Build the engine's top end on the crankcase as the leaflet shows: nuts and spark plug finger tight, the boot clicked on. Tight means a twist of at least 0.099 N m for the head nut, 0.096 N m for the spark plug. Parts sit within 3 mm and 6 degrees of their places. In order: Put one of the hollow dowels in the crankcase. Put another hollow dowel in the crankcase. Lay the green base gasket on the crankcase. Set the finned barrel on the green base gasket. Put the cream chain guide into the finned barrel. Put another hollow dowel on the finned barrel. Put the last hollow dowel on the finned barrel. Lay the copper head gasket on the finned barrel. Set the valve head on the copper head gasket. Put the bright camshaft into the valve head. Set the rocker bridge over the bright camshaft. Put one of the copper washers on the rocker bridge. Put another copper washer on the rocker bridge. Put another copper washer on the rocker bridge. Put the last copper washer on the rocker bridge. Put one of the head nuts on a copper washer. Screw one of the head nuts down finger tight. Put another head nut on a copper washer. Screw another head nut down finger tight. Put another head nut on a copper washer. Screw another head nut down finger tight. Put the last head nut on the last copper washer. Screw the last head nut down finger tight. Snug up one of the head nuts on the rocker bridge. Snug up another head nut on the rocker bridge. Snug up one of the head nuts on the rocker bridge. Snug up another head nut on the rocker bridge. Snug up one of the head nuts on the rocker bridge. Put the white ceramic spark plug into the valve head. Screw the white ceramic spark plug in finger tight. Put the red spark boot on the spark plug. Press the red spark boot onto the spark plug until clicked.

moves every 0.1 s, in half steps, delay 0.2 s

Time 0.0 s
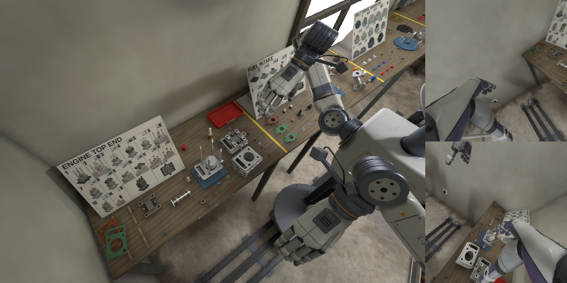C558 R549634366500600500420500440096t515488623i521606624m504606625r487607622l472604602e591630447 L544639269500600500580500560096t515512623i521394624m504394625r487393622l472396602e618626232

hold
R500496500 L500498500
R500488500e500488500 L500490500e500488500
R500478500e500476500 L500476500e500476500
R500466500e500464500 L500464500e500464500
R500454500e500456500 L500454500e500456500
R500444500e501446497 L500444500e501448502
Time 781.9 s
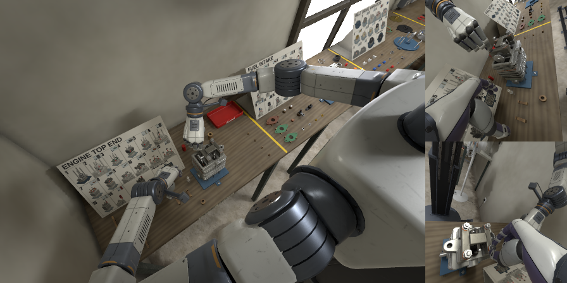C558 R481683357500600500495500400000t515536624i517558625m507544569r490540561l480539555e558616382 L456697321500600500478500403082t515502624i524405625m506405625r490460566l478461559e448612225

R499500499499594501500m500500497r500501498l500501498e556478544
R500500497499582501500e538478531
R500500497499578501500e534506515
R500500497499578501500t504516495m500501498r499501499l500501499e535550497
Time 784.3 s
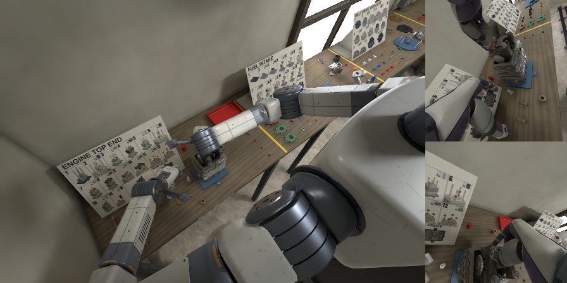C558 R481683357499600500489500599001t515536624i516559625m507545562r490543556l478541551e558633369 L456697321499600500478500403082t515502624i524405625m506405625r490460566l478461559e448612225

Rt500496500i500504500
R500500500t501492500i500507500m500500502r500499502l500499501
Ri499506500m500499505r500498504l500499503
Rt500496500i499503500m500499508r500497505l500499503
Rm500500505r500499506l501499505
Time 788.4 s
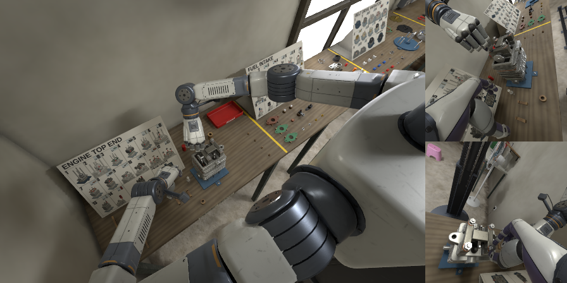C558 R481683357500600500520500402004t515533624i516560626m506543574r490540566l479539559e549614372 L456697321500600500478500403082t515502624i524405625m506405625r490460566l478461559e448612225

R501500501500524500500t501510497i502490496m500500498r500500498l500500498e526502533
R501502501500548500500t502516494i503485493m500500497r500500497e551506556
R501500501500576500500m500500497l501500497
R501500501500596500500t502516494i502484494m500500497r500500497
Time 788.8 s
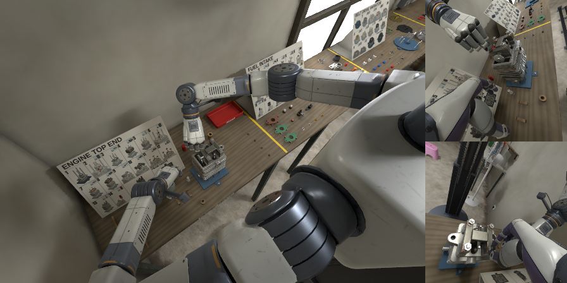C558 R480683357500600500514500401002t515534625i516557626m506543574r490540565l479539559e550615374 L456697321500600500478500403082t515502624i524405625m506405625r490460566l478461559e448612225

R501500501500606500500t503516495m500500497r500500497l501500497
R503498500500606503500m500500497r500500497e583492564
R501498499500598503500m500500497r500500497l500500498e564476552
R501500499499586501500m500500497r500500497l500500498
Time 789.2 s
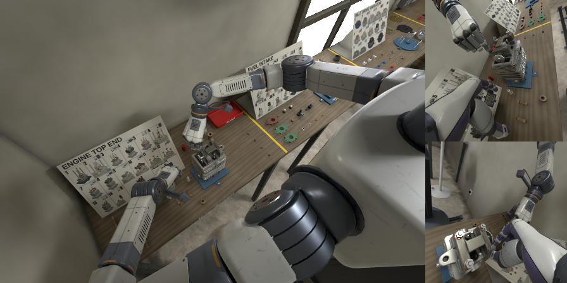C558 R480683357501600501467501406000t514535624i516557625m506544570r490540562l480539556e565617388 L456697321500600500478500403082t515502624i524405625m506405625r490460566l478461559e448612225

R501500499499580501500e533494521
R503500497499578501500t504516495m500500497r500501498l500501498e537534504
R503500497499578501500e539572485
R501500499500584500500e527582474
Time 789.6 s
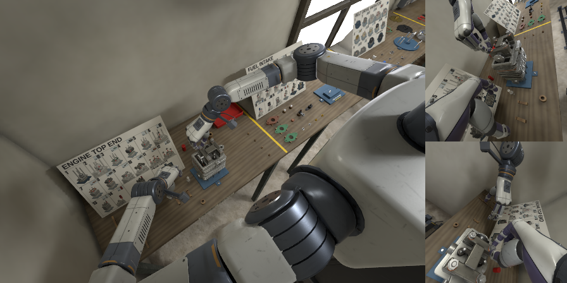C558 R481683357501600500415501447001t514535624i516557625m506544566r491540558l479539553e575613395 L456697321500600500478500403082t515502624i524405625m506405625r490460566l478461559e448612225

R501500499500596500500m500501498r499501499l500501499e511574465
R500500497503604500500
R500500497501608501500
R499500496501610501500t505515495r500502499l500501500e455544441
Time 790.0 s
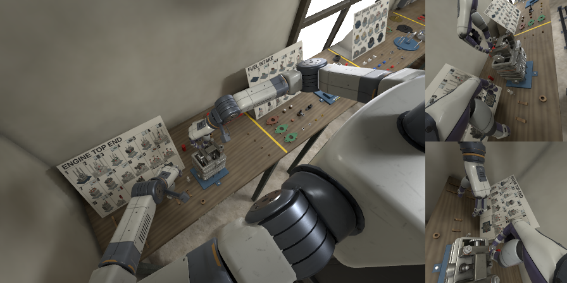C558 R481683357501600499400501499000t514536624i516558626m506544564r490541557l479540551e580626392 L456697321500600500478500403082t515502624i524405625m506405625r490460566l478461559e448612225

R499500499501612501500e441532435
R497498497501612499500e427516432
R497498497501612499500e418498435
R497498497501600499500e419480447
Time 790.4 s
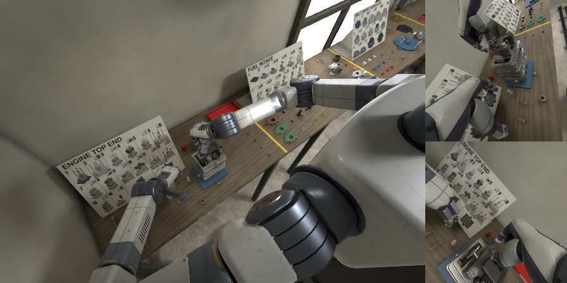C558 R481683358500600499423500564001t514535624i516557626m506545563r490543556l478542551e574635382 L456697321499600500478500403082t515502624i524405625m506405625r490460566l478461559e448612225

R497498497501580499500e433476456
R497498497501554499500e455486468
hold
hold
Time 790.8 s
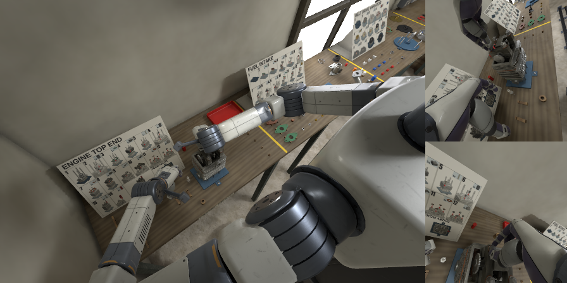C558 R481683357500600499477500597001t514535624i516557626m506545563r490543556l478542551e561633372 L456697321499600500478500403082t515502624i524405625m506405625r490460566l478461559e448612225

hold
hold
Rt504512496i502488496
Rt501504499i500496499
Rt500499500i500501500
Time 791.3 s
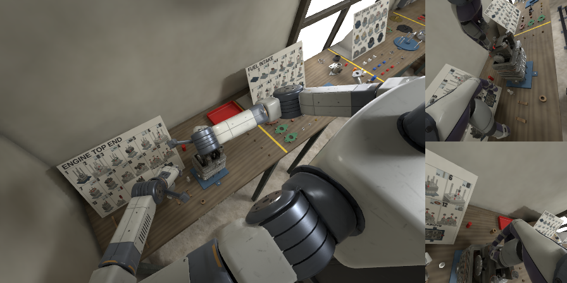C558 R481683357500600500489500599001t515535624i516558626m506545563r490543556l478542551e558633370 L456697321499600500478500403082t515502624i524405625m506405625r490460566l478461559e448612225

R496500498t500497500i500503500
Rt500495500i499504500
Rt501492500i499508499m500499505r500498503l500498504
Rt501495500m500499504r500497504l500499503
Ri500504500m500499507r500499505l500498506
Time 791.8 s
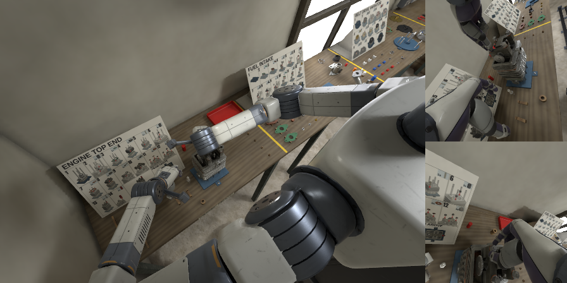C558 R481683357500600500489500599007t514531624i515562626m506545563r490543556l478542551e558633369 L456697321500600500478500403082t515502624i524405625m506405625r490460566l478461559e448612225

R500500500500498500500r500499503
R500500500500482500500i500499500m500501504l501499504
R501498501500458500500m500501503r500500502
R501498501500428500500m500500502r500500502l501500502
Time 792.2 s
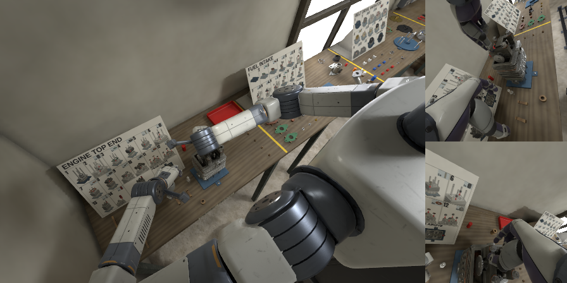C558 R481683357500600500488500599014t515527624i515567626m506543570r490541561l478539557e558633369 L456697321500600500478500403082t515502624i524405625m506405625r490460566l478461559e448612225

R501498501500408500500m500500502r500500502l500500501e555472575
R503500500500396500500m500500502r500500502e561462578
R500498500500392500500r500500502e561456575
R500500500499390501500r500500502e556454568
